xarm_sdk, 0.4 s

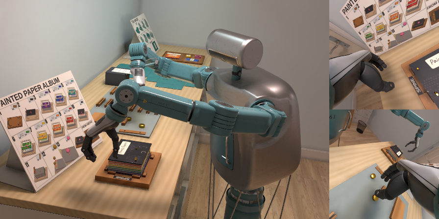R 456 -243 108, 0 0 -100, 26 97 0, 39, tips 15 20 124, 21 74 126, 4 74 126. L 703 261 121, -19 6 -98, -93 30 20, 50, tips 15 -14 124, 21 -79 125, 4 -79 125. Base. Camera 933 1384 717, -32 -88 -35, -95 31 9
right.set_servo_cartesian([456.4, -243.3, 107.9, 179.8, 0.0, 165.1])
right.set_gripper_position(347)
right.move_thumb(15.0, 19.8, 124.4)
right.move_index(21.1, 74.0, 125.8)
right.move_middle(4.0, 74.0, 125.7)
left.set_servo_cartesian([703.1, 260.6, 121.0, 168.3, 0.0, -107.7])
left.set_gripper_position(444)
left.move_thumb(15.1, -14.2, 124.1)
left.move_index(21.0, -79.4, 125.2)
left.move_middle(4.4, -79.3, 125.1)
base.move(0.0, 0.0, 0.0)

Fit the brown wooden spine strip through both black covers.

right.set_servo_cartesian([456.6, -243.4, 108.0, 179.8, -0.1, 165.0])
right.set_gripper_position(350)
right.move_thumb(15.1, 19.5, 124.5)
right.move_index(21.1, 74.1, 125.8)
right.move_middle(4.0, 74.1, 125.6)
left.set_servo_cartesian([703.2, 260.6, 120.8, 168.3, 0.0, -107.7])
left.set_gripper_position(443)
left.move_thumb(15.3, -14.0, 124.0)
left.move_index(21.0, -79.4, 125.1)
left.move_middle(4.4, -78.9, 125.1)
base.move(6.2, 15.0, -0.7)
